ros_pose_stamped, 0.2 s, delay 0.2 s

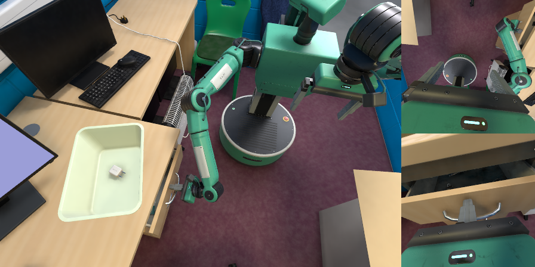R 728 -432 97, 0 -89 -46, -100 0 0, 0. L 576 -36 611, 0 0 -100, 0 -100 0, 110. Camera 957 -267 1009, -51 -10 -86, -23 97 2
right_pose: {position: {x: 0.7285, y: -0.4320, z: 0.0970}, orientation: {x: 0.606, y: -0.603, z: 0.367, w: 0.368}}
right_gripper: {position: 0.0000}
left_pose: {position: {x: 0.5763, y: -0.0358, z: 0.6114}, orientation: {x: -1.000, y: 0.000, z: 0.000, w: 0.000}}
left_gripper: {position: 0.1100}

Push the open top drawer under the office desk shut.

right_pose: {position: {x: 0.7283, y: -0.4887, z: 0.0946}, orientation: {x: 0.590, y: -0.586, z: 0.394, w: 0.391}}
right_gripper: {position: 0.0003}
left_pose: {position: {x: 0.5768, y: -0.0364, z: 0.6110}, orientation: {x: -1.000, y: 0.000, z: 0.000, w: 0.000}}
